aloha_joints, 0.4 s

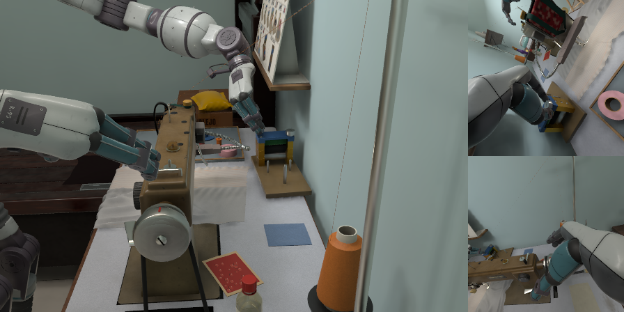R joints 11 31 32 112 71 -84 21, 552 -452 306, 12 70 -71, 98 -18 0, 119, tips 21 -14 152, 30 130 154, 6 130 155. L joints 63 42 -67 78 105 -44 -96, 781 153 121, 48 -16 -86, 16 98 -9, 8, tips 22 -38 153, 23 -77 155, 9 -55 79. Torso joints 557. Base. Camera 750 -984 547, -3 91 -41, 100 3 -2
[1.100, 0.727, -1.175, 1.353, 1.833, -0.773, -1.674, 0.07, 0.022, -0.038, 0.153, 0.023, -0.077, 0.155, 0.009, -0.055, 0.079, 0.191, 0.549, 0.557, 1.950, 1.242, -1.470, 0.368, 1.00, 0.021, -0.014, 0.152, 0.030, 0.130, 0.154, 0.006, 0.130, 0.155, 0.557, 0.000, 0.000, 0.000]

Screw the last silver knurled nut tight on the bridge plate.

[1.101, 0.726, -1.176, 1.353, 1.832, -0.774, -1.671, 0.12, 0.022, -0.033, 0.154, 0.023, -0.082, 0.155, 0.009, -0.055, 0.079, 0.191, 0.549, 0.557, 1.949, 1.242, -1.470, 0.368, 1.00, 0.021, -0.013, 0.152, 0.030, 0.130, 0.154, 0.006, 0.130, 0.155, 0.557, 0.000, 0.000, 0.000]
